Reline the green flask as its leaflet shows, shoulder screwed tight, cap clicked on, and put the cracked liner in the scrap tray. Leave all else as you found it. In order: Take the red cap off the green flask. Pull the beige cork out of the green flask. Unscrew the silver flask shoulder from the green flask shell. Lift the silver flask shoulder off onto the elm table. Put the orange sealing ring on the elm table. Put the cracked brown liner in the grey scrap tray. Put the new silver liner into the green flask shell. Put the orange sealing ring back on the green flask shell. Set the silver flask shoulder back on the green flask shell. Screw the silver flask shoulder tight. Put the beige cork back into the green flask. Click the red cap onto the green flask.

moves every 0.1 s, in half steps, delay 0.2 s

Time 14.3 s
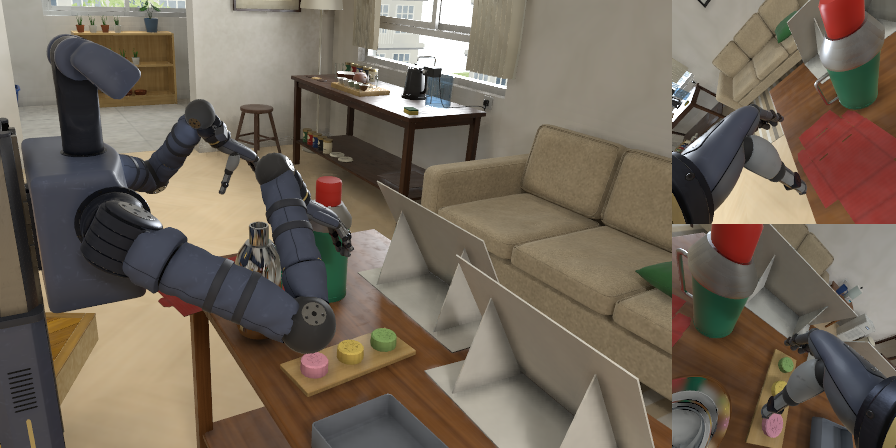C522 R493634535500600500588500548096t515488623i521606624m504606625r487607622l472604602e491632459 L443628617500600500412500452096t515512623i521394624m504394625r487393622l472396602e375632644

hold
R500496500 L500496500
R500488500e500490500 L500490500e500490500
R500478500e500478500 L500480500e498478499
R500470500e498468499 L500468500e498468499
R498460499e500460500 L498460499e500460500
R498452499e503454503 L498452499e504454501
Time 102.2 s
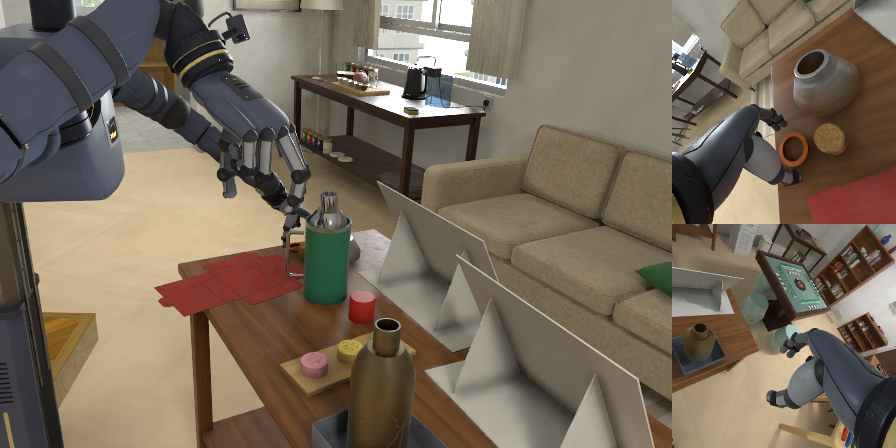C522 R477557408499600500590500456065t515507624i524586626m506586626r490540566l478539560e400548375 L477681653499600500427500432074t515498625i523409626m506408626r490460566l479461559e393585639

Lt500491500i500505500m500505500
L500500500t500503500i500505500m500504500
Lt500497500i500502500m500503499
Lt501489499i500505499m500506498r500500497l500500498
Lt501481498i500506499m500507498
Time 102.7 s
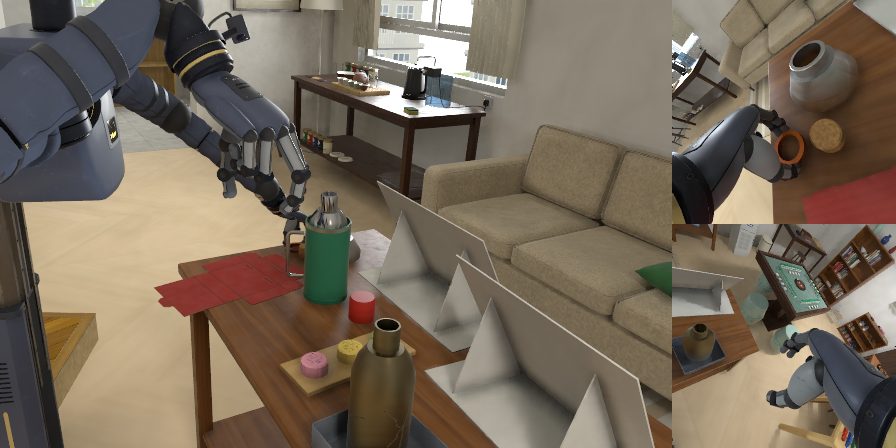C522 R477557408499600500590500456065t515507624i524586626m506586626r490540566l478539560e400548375 L476684653500600500427500432053t515489625i523421626m506421626r490460566l479461559e394587637

Lr500500497l501500497
Lt501481497i499510499m500509498r500500497
Ll501499498
L502500501r500500497l500499498
Ll500500498
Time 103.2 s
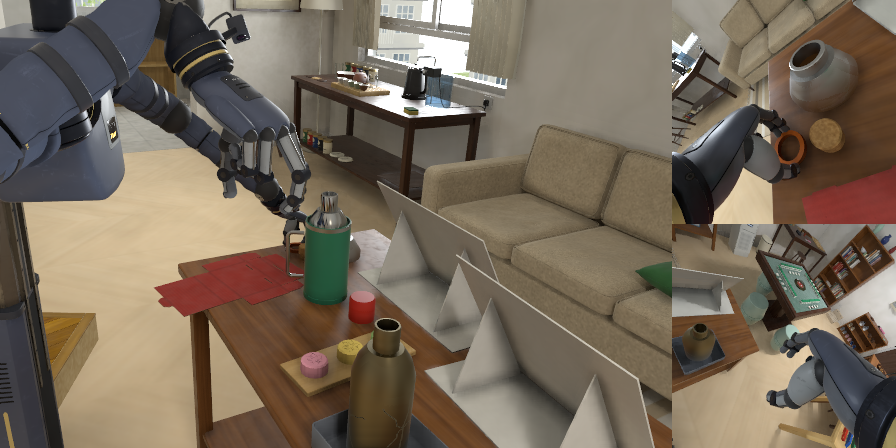C522 R477557408499600500590500456065t515507624i524586626m506586626r490540566l478539560e400548375 L476684653499600500427500432050t515488625i524422625m507423625r490460562l479461556e394587637

Lr500499497l500500498
hold
Lr500499498l500499498
L500490500
L501470498498500499500t502481497r499499498
L503442497498504499500
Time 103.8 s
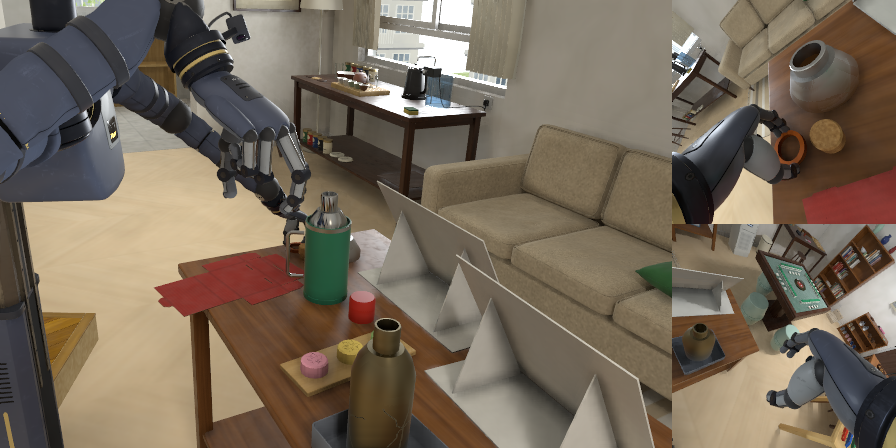C522 R477557408499600500590500456065t515507624i524586626m506586626r490540566l478539560e400548375 L477684654500600500427500432050t515488624i524422626m507423625r490459558l479460553e394587637

L502416494500508500500
L503400484500510500500e475442532
L508394472500512500500e479442527
L513396461499512502500
L518400452499512502500
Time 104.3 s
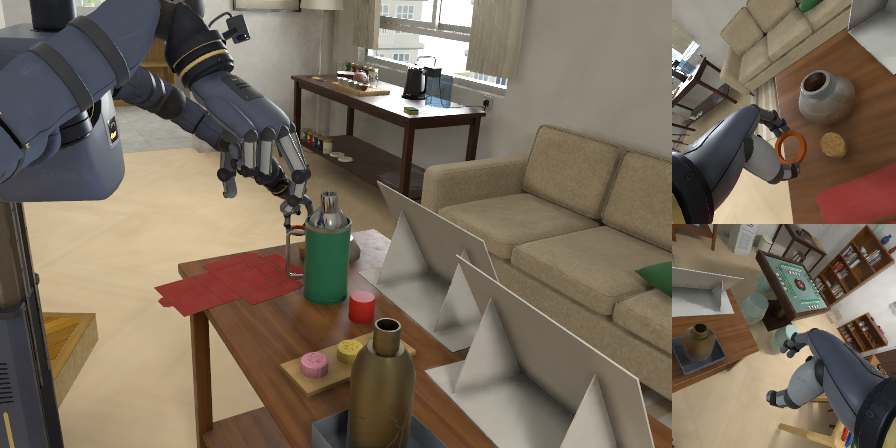C522 R477557408499600500590500456065t515507624i524586626m506586626r490540566l478539560e400548375 L478666652501600500424501436050t515488624i524422626m507423625r490458556l478459551e389577643

L520404443500512500500
L521408439500512500500
L522412435499512502500
L523420427499512502500
L524426423500512500500
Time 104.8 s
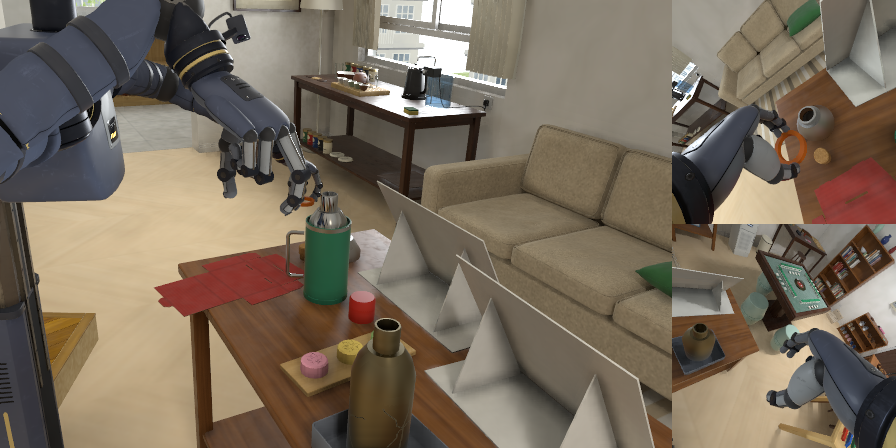C522 R477557408499600500590500456065t515507624i524586626m506586626r490540566l478539560e400548375 L482639638501600501417501445050t515488624i524422626m507423625r490458556l478459551e386568647

L524432420500512500500e539488494
L525434416499512502500e549492489
L528438413499510502500e556500484
L531446408500510500500e564504478
L534454405500512500500e569506472
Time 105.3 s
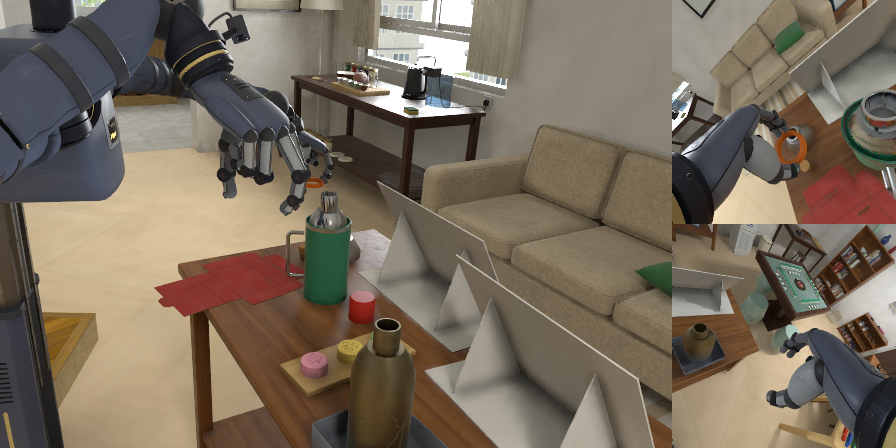C522 R477557408499600500590500456065t515507624i524586626m506586626r490540566l478539560e400548375 L488619617500600500411500454050t515488624i524422626m507423625r490458556l478459551e395565646

L534468405500512500500e571506466
L533488407500510500500e569510462
L524508429500508500500
L511522459499506502500
L502520486
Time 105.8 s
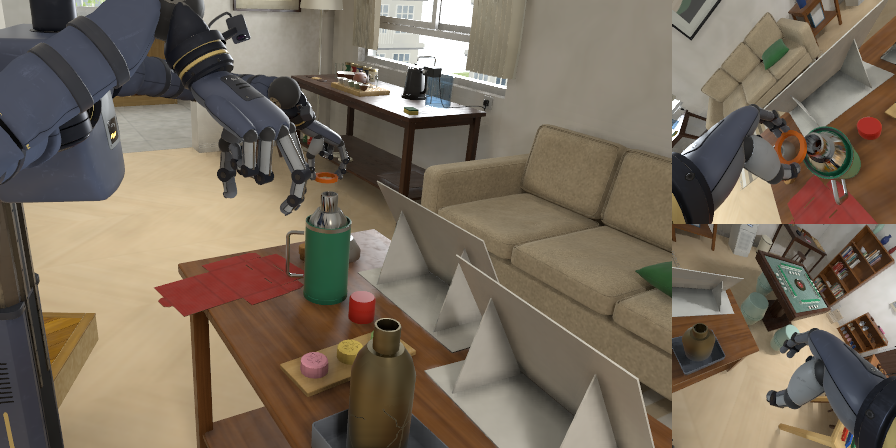C522 R477557408499600500590500456065t515507624i524586626m506586626r490540566l478539560e400548375 L497609592500600500407500463050t515487624i524422626m507423625r490458556l478459551e414567637

L498510499498502499500
hold
hold
hold
L500500500502500494500
